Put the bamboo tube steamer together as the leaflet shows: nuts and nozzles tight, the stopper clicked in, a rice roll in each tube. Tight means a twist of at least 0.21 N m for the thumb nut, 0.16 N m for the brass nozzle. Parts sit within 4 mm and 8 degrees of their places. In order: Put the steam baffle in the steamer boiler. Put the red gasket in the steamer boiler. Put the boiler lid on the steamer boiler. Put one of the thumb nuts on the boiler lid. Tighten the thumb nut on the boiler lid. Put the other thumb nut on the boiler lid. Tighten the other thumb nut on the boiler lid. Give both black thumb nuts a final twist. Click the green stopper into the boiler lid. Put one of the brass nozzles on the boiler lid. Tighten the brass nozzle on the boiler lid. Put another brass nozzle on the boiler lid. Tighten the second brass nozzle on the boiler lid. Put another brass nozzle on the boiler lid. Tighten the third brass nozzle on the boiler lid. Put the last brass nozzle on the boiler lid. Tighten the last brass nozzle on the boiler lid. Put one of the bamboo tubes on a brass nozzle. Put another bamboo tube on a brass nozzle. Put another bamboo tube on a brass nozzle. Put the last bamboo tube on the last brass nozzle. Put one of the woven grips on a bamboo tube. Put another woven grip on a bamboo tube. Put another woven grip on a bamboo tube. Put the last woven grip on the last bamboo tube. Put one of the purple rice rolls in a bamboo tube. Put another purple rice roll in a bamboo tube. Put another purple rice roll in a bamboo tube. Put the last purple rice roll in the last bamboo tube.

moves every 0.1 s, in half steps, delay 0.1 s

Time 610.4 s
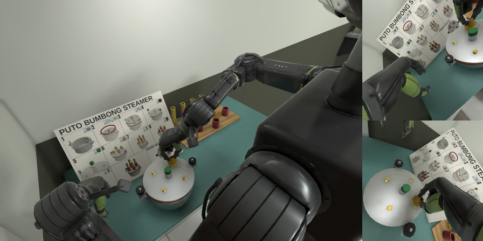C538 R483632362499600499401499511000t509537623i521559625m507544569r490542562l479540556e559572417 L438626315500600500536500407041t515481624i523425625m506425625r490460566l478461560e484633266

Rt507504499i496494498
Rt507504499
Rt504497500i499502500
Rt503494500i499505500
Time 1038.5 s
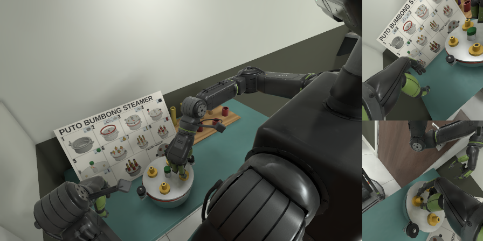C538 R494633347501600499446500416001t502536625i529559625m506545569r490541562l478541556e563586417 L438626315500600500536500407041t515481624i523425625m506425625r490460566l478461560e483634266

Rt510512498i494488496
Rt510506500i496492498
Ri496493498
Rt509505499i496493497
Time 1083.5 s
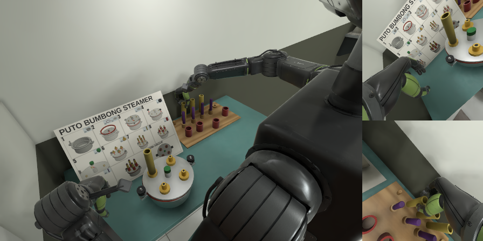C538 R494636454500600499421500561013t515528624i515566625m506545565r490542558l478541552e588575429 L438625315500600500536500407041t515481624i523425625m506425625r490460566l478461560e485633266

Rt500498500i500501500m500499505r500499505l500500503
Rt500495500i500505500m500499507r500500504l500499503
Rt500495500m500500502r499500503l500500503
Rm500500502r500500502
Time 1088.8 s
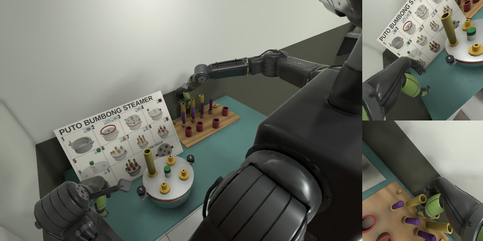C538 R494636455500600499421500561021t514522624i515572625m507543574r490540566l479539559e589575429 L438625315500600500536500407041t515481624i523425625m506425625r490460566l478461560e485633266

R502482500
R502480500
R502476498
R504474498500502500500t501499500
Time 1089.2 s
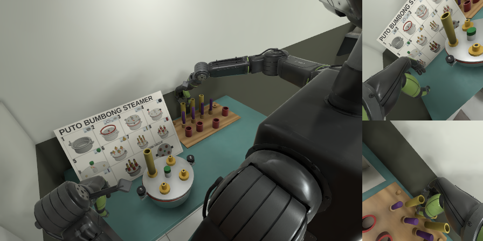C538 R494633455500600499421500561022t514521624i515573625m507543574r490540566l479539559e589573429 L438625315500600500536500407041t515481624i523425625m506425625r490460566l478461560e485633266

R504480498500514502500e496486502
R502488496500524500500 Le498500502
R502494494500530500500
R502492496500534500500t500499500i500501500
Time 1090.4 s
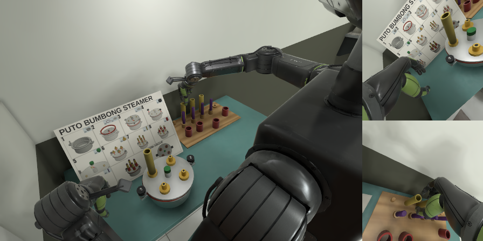C538 R495628452498600499470500595024t515520624i515574626m507543574r490540566l479539559e581570427 L438625315500600500536500407041t515481624i523425625m506425625r490460566l478461560e484634266

R504494496502534500500
R504494496502534500500
R504496496500532500500
R504498496500528500500
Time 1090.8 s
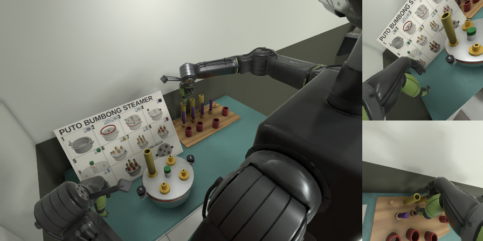C538 R496627452499600501495499600025t515519624i515575626m507543574r490540566l479539559e575571425 L438625315500600500536500407041t515481624i523425625m506425625r490460566l478461560e484634266

R504498496500522500500e478496491
R504496496500516500500
R504496498
hold
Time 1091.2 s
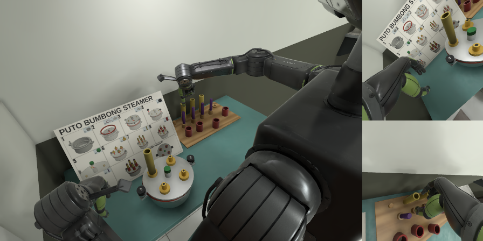C538 R496627451499600501512500599025t515519624i515575626m507543574r490540566l479539559e570571424 L438626315500600500536500407041t515481624i523425625m506425625r490460566l478461560e484634266

hold
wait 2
R504498502
hold
hold
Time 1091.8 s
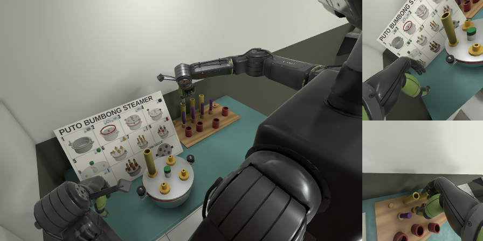C538 R496627451499600501513500599025t515519624i515575626m507543574r490540566l479539559e570571424 L438625315500600500536500407041t515481624i523425625m506425625r490460566l478461560e484634266

hold
Rt500498500i500502500
Rt500492501i501510501m499501511
Rt500482502i504517502m498510532
Rt500476500i505524499m499539547
Rt500478498i506520498m501559538
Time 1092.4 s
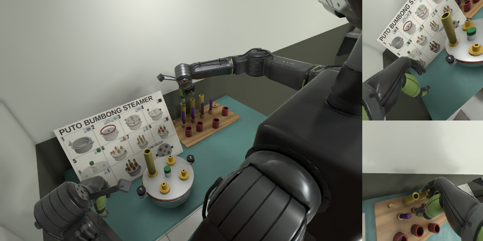C538 R496627451499600501513500599039t515511625i516585627m506544588r490540566l479539559e570571424 L438625315500600500536500407041t515481624i523425625m506425625r490460566l478461560e484634266

Rt500486497i505513497m502545519
Rm501526501
Rm500511499
Ri501501500
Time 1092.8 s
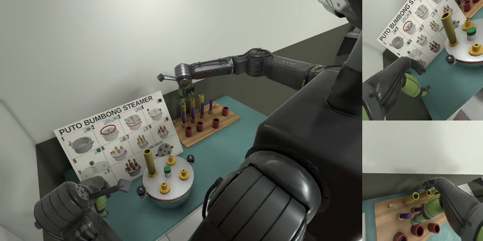C538 R496627451499600501513500599096t515489623i523605624m506599626r490540566l479539559e570571424 L438625315500600500536500407041t515481624i523425625m506425625r490460566l478461560e484634266

Rt500503501i501496501m500499500
Rm500497500
R502500500t500507501i500494501m500497500
Rt500507501i500494500m500495500
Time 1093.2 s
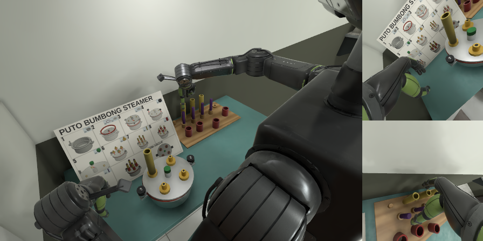C538 R496627451499600501513500599096t515490624i524602625m506603625r490540566l479539559e570571424 L438626315500600500536500407041t515481624i523425625m506425625r490460566l478461560e484634266

R502498502t500509500i500491500m500491500
R502496502500502500500t500512500i500488500m500488500
Rt500511500i500488500m500488500
R502496502t500512500i500488500m500488500
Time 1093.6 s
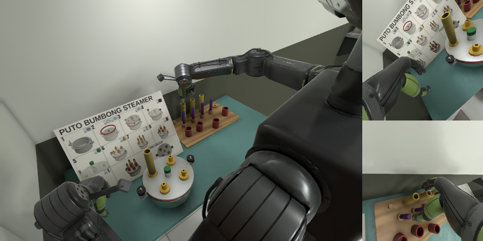C538 R496627451499600500513500599077t515501624i524592625m506594625r490540566l479539559e570571423 L438625315500600500536500407041t515481624i523425625m506425625r490460566l478461560e484634266

R500498504t500512500i500489500m500488500
R498498506t500504500i500495500m500494500
R498500506t500503500i500495500m500495500
R496502506t500503500m500496500
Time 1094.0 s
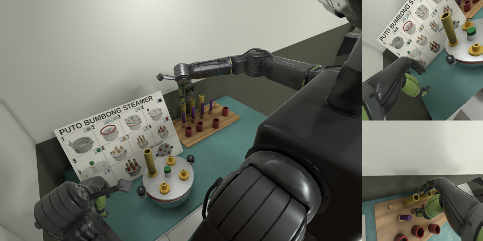C538 R495627452499600500514500599050t515514624i524578625m506580625r490540566l479539559e569571423 L438625315500600500536500407041t515481624i523425625m506425625r490460566l478461560e484634266

R496504506
R498506506t500501500m500499500
R500506504t501505499i500497499m500497499r500500499l500500499
R502504504t500501500i499500500m501500500r499500500l501500500
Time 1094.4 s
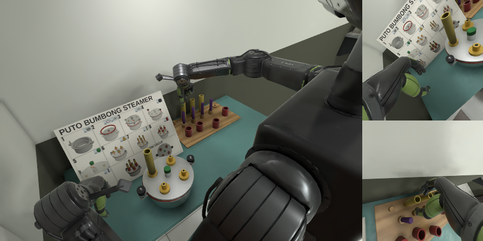C538 R494628454499600500514500599044t515517624i524576625m506576625r490540566l479539559e568571422 L438626315500600500536500407041t515481624i523425625m506425625r490460566l478461560e484634266

R502502502i500501500r499500500
Rr500500501l500500501
hold
hold
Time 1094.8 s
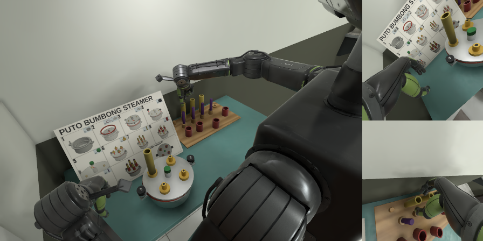C538 R494629454499600500514500599043t515518624i524576625m507576625r490540566l479539560e568572422 L438625315500600500536500407041t515481624i523425625m506425625r490460566l478461560e484634266

Rm499500500
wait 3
R502502502
R500508502
R500514500
R502514500
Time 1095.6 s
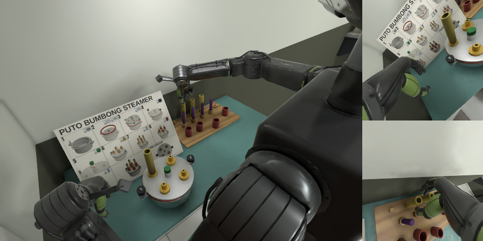C538 R494630454499600500514500599044t515517624i524576625m506576625r490540567l478539560e567572422 L438625315500600500536500407041t515481624i523425625m506425625r490460566l478461560e484634266

R502516500
R502518500
R502514500
R504508500
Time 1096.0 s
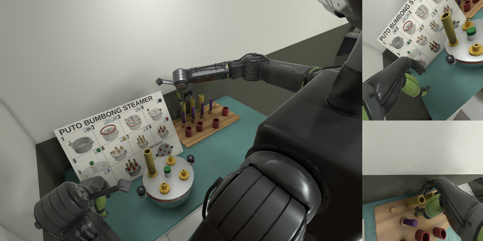C538 R493634455499600500514500599044t515517624i524576625m506576625r490540567l478539560e567575421 L438625315500600500536500407041t515481624i523425625m506425625r490460566l478461560e484634266

hold
hold
R502498500
hold
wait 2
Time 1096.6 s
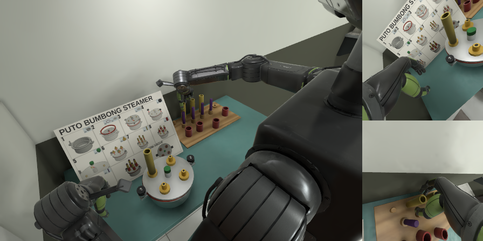C538 R493636455499600501514500599044t515517624i524576625m506576625r490540567l478539560e567575421 L438626315500600500536500407041t515481624i523425625m506425625r490460566l478461560e484634266

Rt500512500i500488500m500488500
hold
Rt500512500i500488500m500488500
Rt500502499i500498499m500499499r500500499
Rt501506498i499497499m500498499r500500498l501500498
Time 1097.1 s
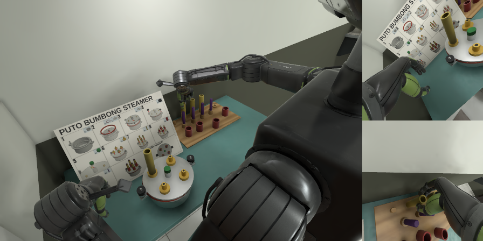C538 R493636455499600501514500599021t515528625i524564626m506564626r490540567l478539560e567575421 L438626315500600500536500407041t515481624i523425625m506425625r490460566l478461560e484634266

Rt501510497i499496499m500496498r500500497
Rt501510497i499495499r500500497l501500497
Rr500500497
Rt500509498i499495499m500495499r500500497l501500497
Rr500500497
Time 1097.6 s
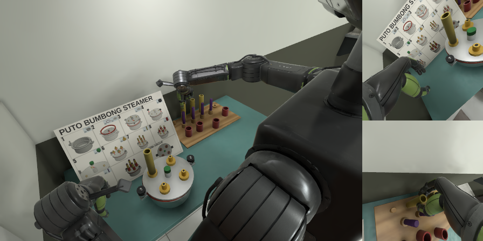C538 R493636455499600501514500599019t515530623i524564625m506564625r490540563l479539557e567575421 L438626315500600500536500407041t515481624i523425625m506425625r490460566l478461560e484634266

Rm500495498r500500497l500500498
Rr500500497l500500498
hold
R502496500r500501498l500501498
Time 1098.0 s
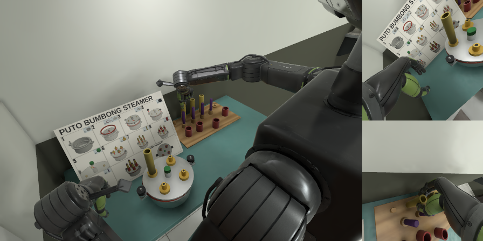C538 R493636455499600501514500599019t515530624i523564625m506564625r490540560l479539554e567575421 L438626315500600500536500407041t515481624i523425625m506425625r490460566l478461560e484634266

R502492500
R504484500
R504478500r500501499l500501499
R504474500
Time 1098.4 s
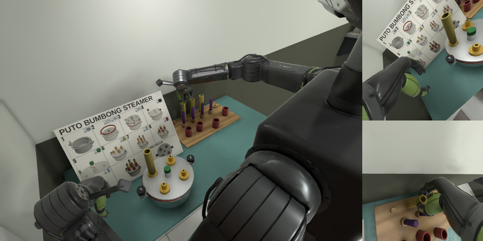C538 R493634455499600501514500599019t515530624i523564625m506564625r490541558l479540552e567575421 L438626315500600500536500407041t515481624i523425625m506425625r490460566l478461560e484634266

R502472498
R504472498r499501499l500501499
R504472500e500480502
R506464500
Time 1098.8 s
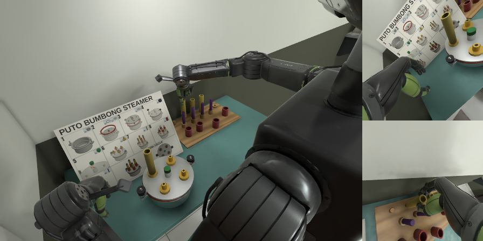C538 R493629454499600501514500599019t515530624i523564625m506564625r490542557l478541551e567572422 L438626315500600500536500407041t515481624i523425625m506425625r490460566l478461560e484634266

R506454498
R508444498
R510438498
R510432496
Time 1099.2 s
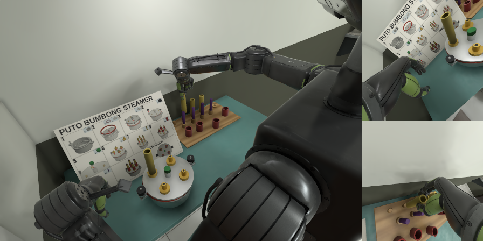C538 R494620454499600501514499599019t515530624i523564625m506564625r490542556l478542551e568567423 L438625315500600500536500407041t515481624i523425625m506425625r490460566l478461560e484634266

R512432491
R513438483500494498500
R514448467500486500500e518470507
R520464447500478500500
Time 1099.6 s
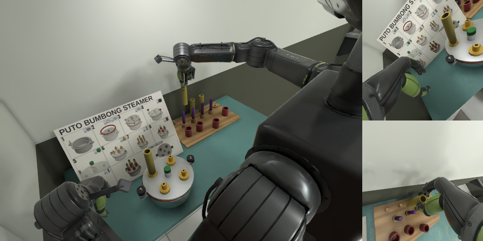C538 R496606452499600501512499599019t515530624i523564625m506564625r490542556l478542551e571561424 L438625315500600500536500407041t515481624i523425625m506425625r490460566l478461560e484634266

R525480433500472500500
R526490425500468500500
R526496423500466500500
R526498423500466500500
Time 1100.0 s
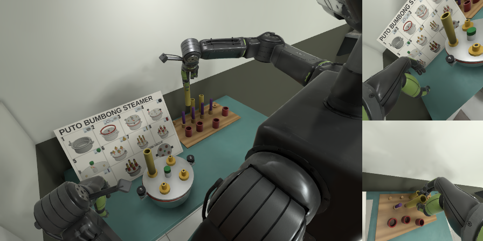C538 R500601439499600501493499600019t515530624i523564625m506564625r490542556l478542551e579558427 L438625315500600500536500407041t515481624i523425625m506425625r490460566l478461560e484634266

R526498425500466500500e530496509
R524498423500466500500
R518498419500466500500
R510498417498466500500
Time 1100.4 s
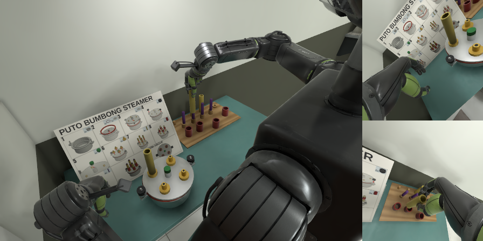C538 R505601423498600502468498595019t515530624i523564625m506564625r490542556l478542551e585558429 L438625315500600500536500407041t515481624i523425625m506425625r490460566l478461560e485633266

R500496420498466500500
R492496420500466500500
R486498421500468500500e470492491
R482498421500468500500
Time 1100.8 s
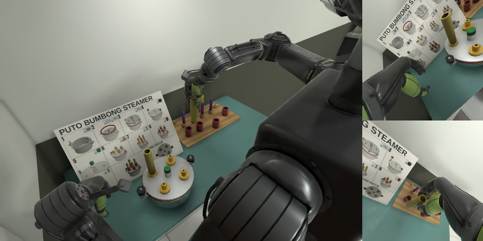C538 R505601405498600502445497583019t515530624i523564625m506564625r490542556l478542551e583558428 L438625315500600500536500407041t515481624i523425625m506425625r490460566l478461560e485633266

R480496423500468500500
R482494423500466500500
R482496423500468502500
R484498423500468502500
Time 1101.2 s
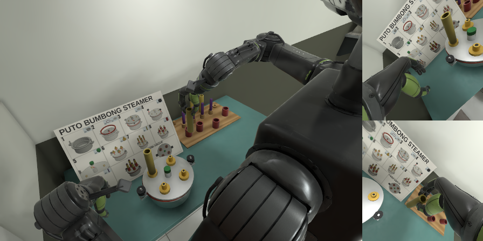C538 R501600388498600501426497568019t515530624i523564625m506564625r490542556l478542551e575557425 L438626315500600500536500407041t515481624i523425625m506425625r490460566l478461560e485633266

R484498423498468500500e463496484
R484496425500466500500
R482498423500466502500
R482498423498468502500t499509498i500495498m500496499r500501499
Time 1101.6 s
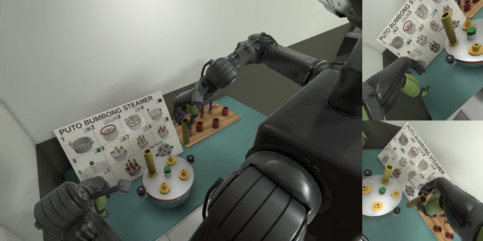C538 R497600372497600501412497547019t515530624i523564625m506564625r490542556l478542551e566556421 L438626315500600500536500407041t515481624i523425625m506425625r490460566l478461560e484634266

R480500425500470500500
R477500427500472502500
R471500429500476502500
R467498431498478502500e454496462
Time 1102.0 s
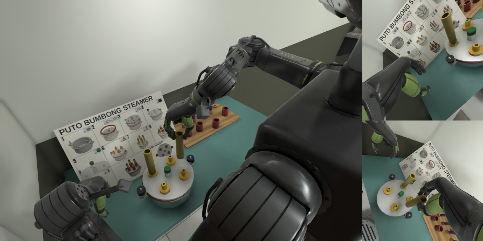C538 R492601355496600500404496526019t514530624i524563625m506564625r490543556l478542551e556557415 L438625315500600500536500407041t515481624i523425625m506425625r490460566l478461560e484634266

R463498432498478502500
R463498438500480502500e458490458
R467500445500482500500e466480462
R476502459500486500500t502509497e477478471
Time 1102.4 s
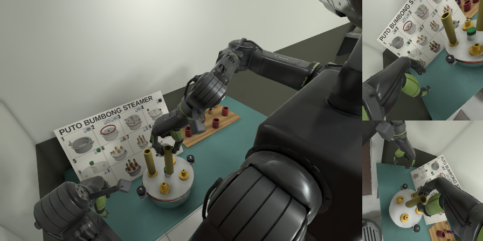C538 R483601341496600499401496510019t513530624i524563625m506564625r490543556l478542551e546556406 L438626315500600500536500407041t515481624i523425625m506425625r490460566l478461560e484633266

R487506477
R498510490
R502512496
R504510498
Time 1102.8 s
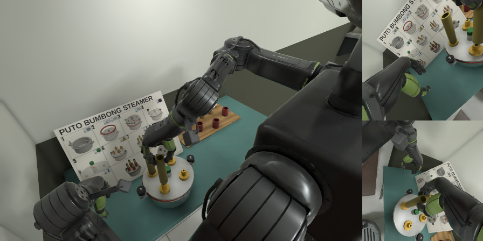C538 R479603334496600500400496504018t514530624i524563625m506564625r490543556l478542551e542554402 L438626315500600500536500407041t515481624i523425625m506425625r490460566l478461560e484633266

R504508498
R504504500500500502500
hold
hold
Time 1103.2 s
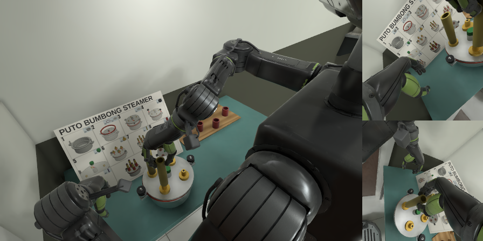C538 R479605334496600499400496504018t514530624i524563625m506564625r490543556l478542551e542555402 L438626315500600500536500407041t515481624i523425625m506425625r490460566l478461560e484633266

R502498500
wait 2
R504498500
hold
Rt502508498m500495498
hold
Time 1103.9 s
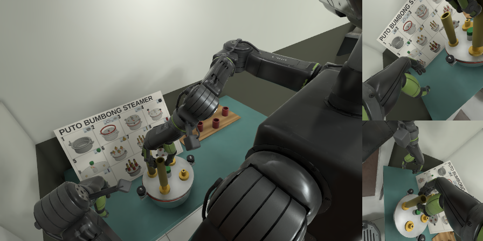C538 R479605334495600499400495504018t514530624i524563625m506564625r490543556l478542551e542555402 L438626315500600500536500407041t515481624i523425625m506425625r490460566l478461560e484633266

hold
R502500500
R500504502502500498500
R500506500
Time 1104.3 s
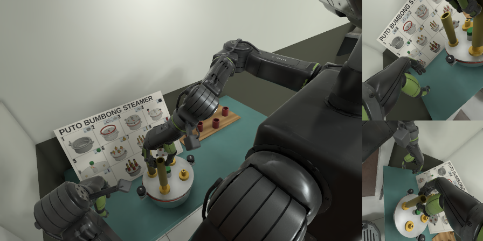C538 R479605334495600499400495504018t516530624i524563625m506564625r490543556l478542551e542555402 L438626315500600500536500407041t515481624i523425625m506425625r490460566l478461560e484633266

R500506500502500500500
R500504500502500500500
R500502500
hold
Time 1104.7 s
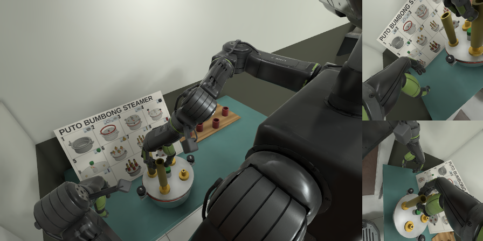C538 R478607334496600501400496504018t516530624i524563625m506564625r490543556l478542551e541556401 L438626315500600500536500407041t515481624i523425625m506425625r490460566l478461560e484633266

hold
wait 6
R504498498
R504500498
R504502500
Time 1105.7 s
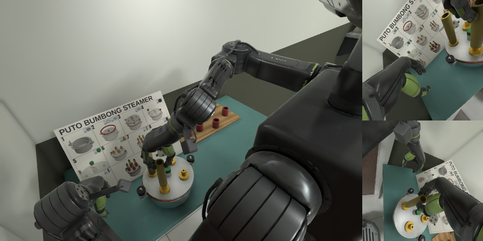C538 R478607334497600501400497504018t516530624i524563625m506564625r490543556l478542551e541556401 L438626315500600500536500407041t515481624i523425625m506425625r490460566l478461560e484633266

R504502502
R504504502t500508498
R504506500
R504506498
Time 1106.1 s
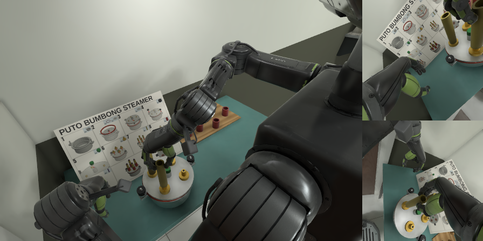C538 R478608334497600501400497504018t515530624i524563625m506564625r490543556l478542551e541556401 L438626315500600500536500407041t515481624i523425625m506425625r490460566l478461560e484633266

R502506498
R502506500
R502506500
R504508500
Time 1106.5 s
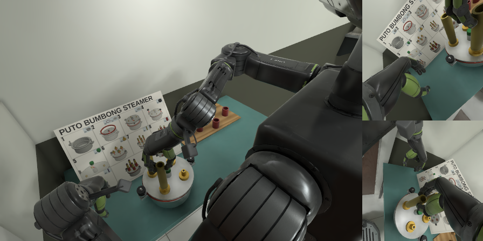C538 R478610334497600501400497504019t515530624i524563625m506564625r490543556l478542551e541558401 L438626315500600500536500407041t515481624i523425625m506425625r490460566l478461560e484633266

R504508500
R504506500
R504504500
R504504500
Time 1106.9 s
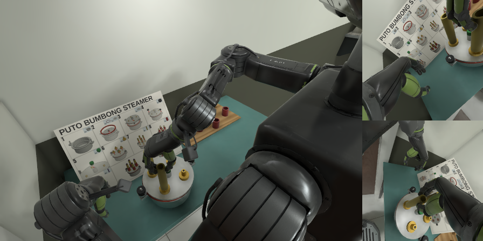C538 R478612334497600501400497504019t515530624i524563625m506564625r490543556l478542551e541559401 L438626315500600500536500407041t515481624i523425625m506425625r490460566l478461560e484633266

R502504500
hold
R502500500
hold
R504500500e498516498
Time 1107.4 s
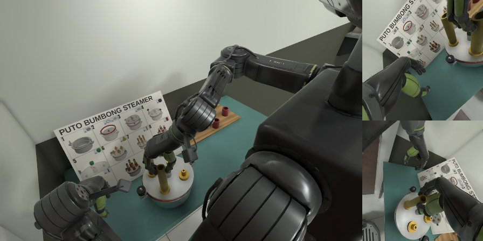C538 R478613334497600501400497504018t515530624i524563625m506564625r490543556l478542551e541560401 L438626315500600500536500407041t515481624i523425625m506425625r490460566l478461560e484633266

Re498524498
R504502500
hold
R502498500
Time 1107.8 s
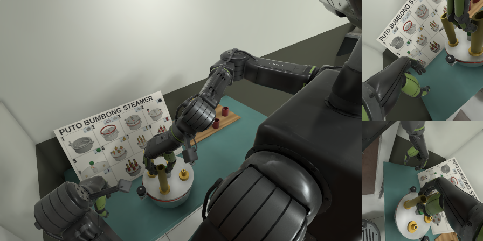C538 R478613334497600501400497504018t515530624i524563625m506563625r490543556l478542551e541563401 L438626315500600500536500407041t515481624i523425625m506425625r490460566l478461560e484634266

hold
hold
R504498500
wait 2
Rt500505499i499497499m500497499
Rt500501500i500499500m500499500
Rt500498500i500502500m500502500
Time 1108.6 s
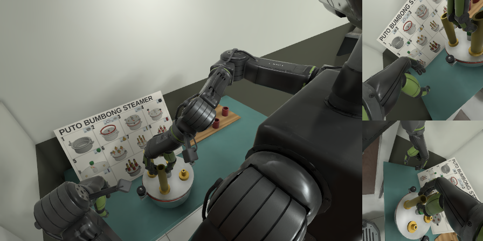C538 R478613334497600501400497504019t515529624i524563625m506564625r490543556l478542551e541563401 L438625315500600500536500407041t515481624i523425625m506425625r490460566l478461560e484633266

Rt500496500i500504500m500504500
Rt500492500i500509500m500509500r500499501l500499501
Rt500490500i500511500m500511500r500499502
Rt500493500m500508500r500499505l501498505
Rr500499504l501499504
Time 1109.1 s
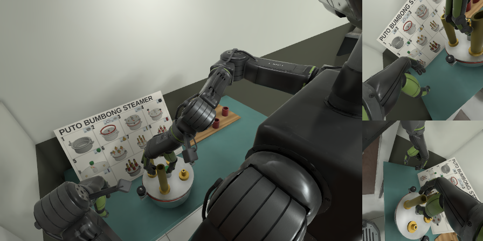C538 R478613334497600501400497504035t515522624i524571625m506572625r490542557l478541551e541563401 L438626315500600500536500407041t515481624i523425625m506425625r490460566l478461560e484633266

Rr500499507l501499506
Ri499500501l500499504
Rr500499504l500499504
Rr500500502
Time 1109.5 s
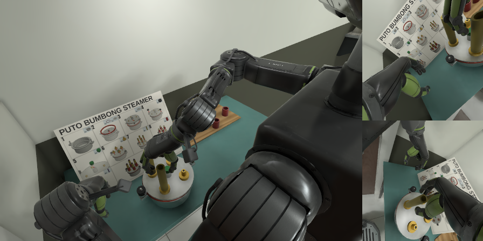C538 R478613334497600501400497504043t515518624i524576625m506576625r490541564l479540558e541563401 L438626315500600500536500407041t515481624i523425625m506425625r490460566l478461560e484633266

hold
Rr500500501
hold
R502496500
R504490500
R504484498
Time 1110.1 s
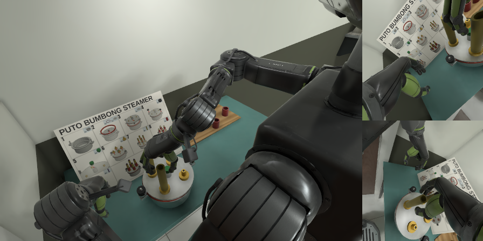C538 R478613334497600501400497504043t515518624i523575626m506576625r490540566l478539560e541563401 L438626315500600500536500407041t515481624i523425625m506425625r490460566l478461560e484633266

R504478498
R504474500
R504470502
R504466504
